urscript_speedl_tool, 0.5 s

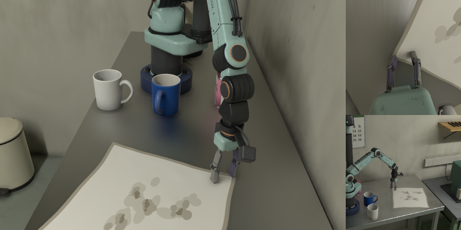R 119 452 489, 0 100 0, -91 0 -42, 34. Camera 470, 1 54 84, 100 -2 0

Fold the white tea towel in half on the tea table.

speedl(in_tool([0.000, -0.001, 0.004, 0.00, 0.00, 0.00]), a=5)
rq_move(182)
